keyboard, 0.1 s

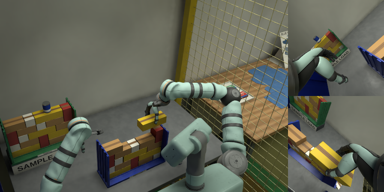R 86 890 1074, -1 97 -26, -55 21 81, 46, tips 13 9 105, 18 68 105, 4 68 106. L -224 912 912, 6 100 4, 52 0 -85, 62, tips 13 -2 105, 18 -76 106, 3 -76 105. Base. Camera 1188, 3 58 82, 100 -5 0

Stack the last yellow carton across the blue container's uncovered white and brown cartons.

R> a12 f13 s2 x15
